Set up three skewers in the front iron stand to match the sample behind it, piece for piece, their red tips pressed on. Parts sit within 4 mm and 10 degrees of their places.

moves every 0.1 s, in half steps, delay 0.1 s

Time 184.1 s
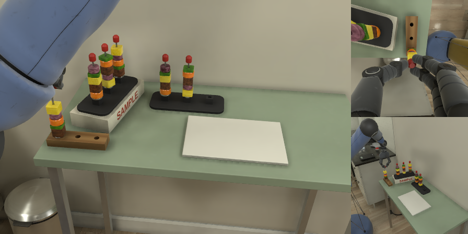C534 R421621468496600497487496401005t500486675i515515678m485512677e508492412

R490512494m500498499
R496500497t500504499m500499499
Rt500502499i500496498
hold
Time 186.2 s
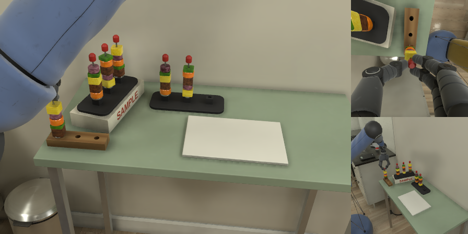C534 R419627468494600496489496401005t500486675i515515678m485512676e509495416

R498484496t500505498i500494498m500498500
Rt500504498
hold
Ri500495498
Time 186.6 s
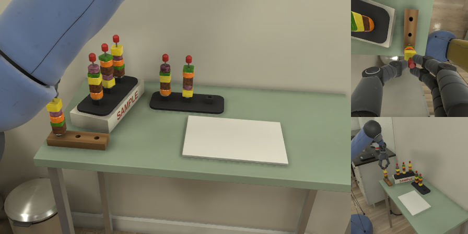C534 R419625468494600496489496401006t500485676i515515678m485511677e509494415

Rt500504499m500499500
hold
R497486499
R497470499
R499448498i500496499e508492474
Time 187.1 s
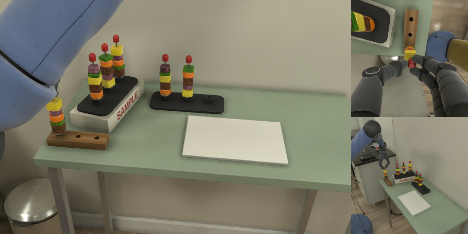C534 R419622468494600496489496401006t500485676i515515678m485512677e509493413

R501430497e510486464
R513428500
R532440507i500495498
R555458514
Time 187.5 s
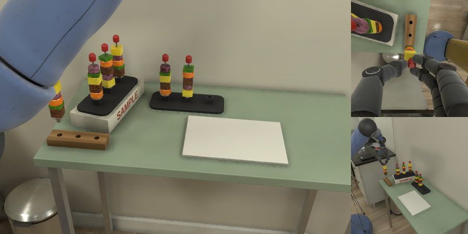C534 R423608469494600497489496401006t500485676i515515678m485512677e511490404

R578474520t500503498
R594486524i500496499e541526465
R598494524t500503499e541530469
R599496526t500504498i500495498e535528472
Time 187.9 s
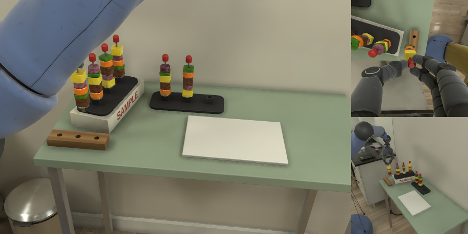C534 R443605474493600496489495401006t500485676i515515679m485512677e520495395

R598496524t500505498m500498499
R600498523e514504469
R600498523e501488471
R601496525e505494478
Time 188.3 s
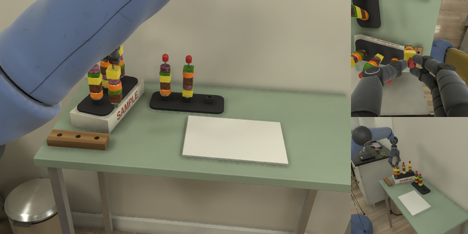C534 R466605480493600496489495401006t500485676i515515678m485511677e524496388

R601496525
R601498525t500506498i500495498e498494487
R602498524e485480492
R601496525e488486499
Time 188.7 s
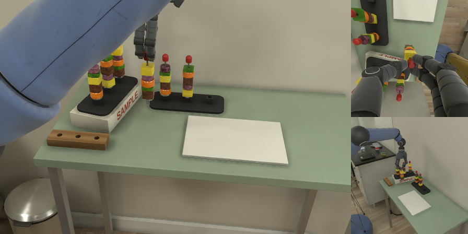C534 R489605486493600496489495401006t500485676i515515678m485512677e524495384

R601496530t500505498i500494498e496500511
R599498535
R594498544
R586496554
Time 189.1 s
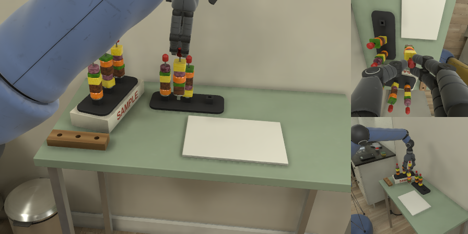C534 R510605494493600496489495401006t500485676i515515678m485512677e523495388

R576496566
R566498577e474512581
R556502584t500504498i500495498e479526590
R545508576
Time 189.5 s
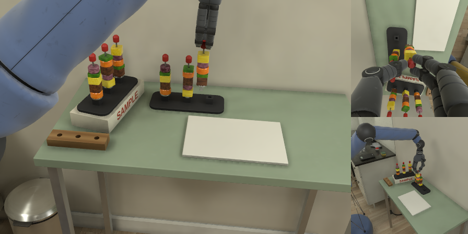C534 R526605510493600496489495401006t500485676i515515678m485512677e517496404

R534518561
R521528539t500505498m500497499
R507538519t500506498i500494498
R501538506
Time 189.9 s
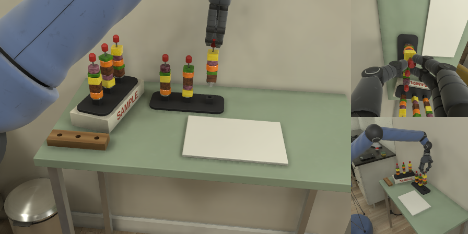C534 R531612520494600495489495401006t500485676i515515678m485512677e515501414

R498528501
R497520499
R496516497
R496508497
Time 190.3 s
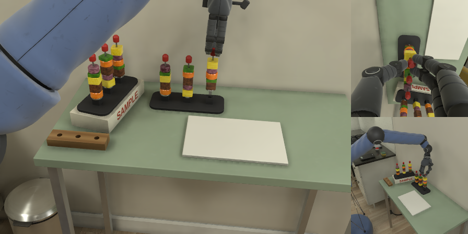C534 R531618521494600496489495401006t500485676i515515678m485512677e516504415

R497500499
Rt500504499i500495498
hold
hold
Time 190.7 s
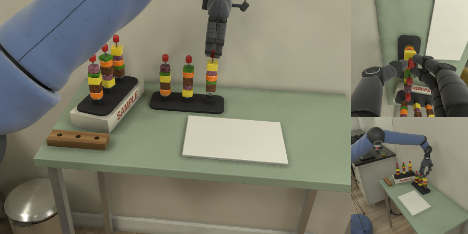C534 R531619521494600496489496401006t500485676i515515678m485512677e517504415

Rm500498499
Rt500504498i500496498
R498494496m500499499
Rt500503499i500496499
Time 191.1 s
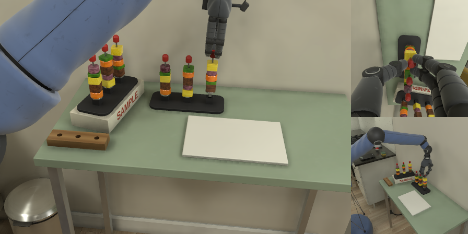C534 R532619521494600496489496401006t500485676i515515678m485512677e517504415

Rt500504498m500498499
R496496497t500505498i500494498m500497499
hold
hold
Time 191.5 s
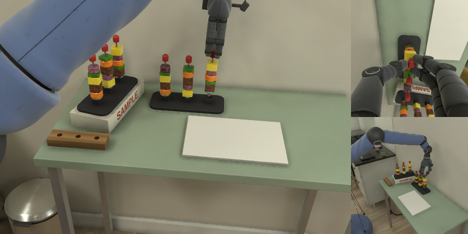C534 R531619521494600496489496401006t500485676i515515678m485512677e517504415

hold
hold
hold
hold
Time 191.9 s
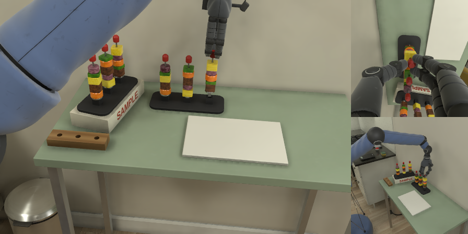C534 R531619521494600496489496401006t500485676i515515678m485512677e517504415

R497498495
R497502490
R498508492
R498510496
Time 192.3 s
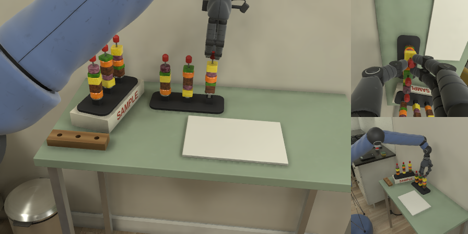C534 R531620520494600496489496401006t500485676i515515678m485512677e518504414

R496506497
hold
hold
hold
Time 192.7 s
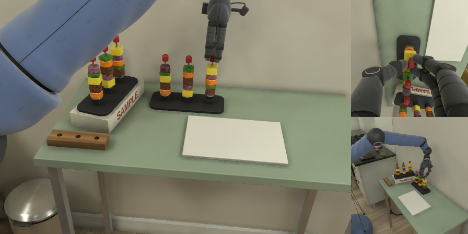C534 R531622520494600496489496401006t500485676i515515678m485512677e518505414

hold
R499504503
R500512504
R499516503
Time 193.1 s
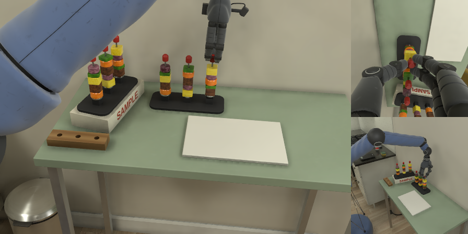C534 R532624520494600496489496401006t500485676i515515678m485512677e518506415

R497516499
hold
R498506496
Rt500506498m500497499
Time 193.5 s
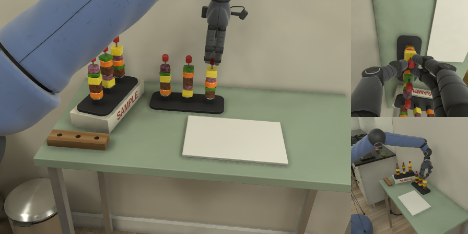C534 R531625521494600496489496401005t500485676i515515678m485511676e518507416

Ri500494498
Rt500505498i500495498
Rt500501500i500498500m500499500
Rt500499500i500501500m500501500
Rt500498500i500502500m500502500
Rt500497500i500503500m500504501
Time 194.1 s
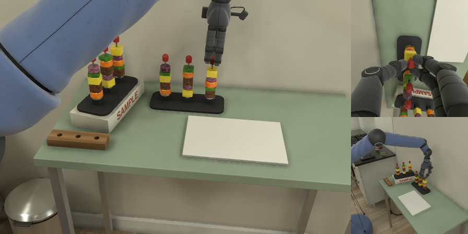C534 R532626521494600496489495401008t500483676i515517678m485512676e519507416

Rt500496500i500504500m500505501
Rt500488500i500513500m500515501
Rt500485500i500515500m500520501
Rt500488500m500515501
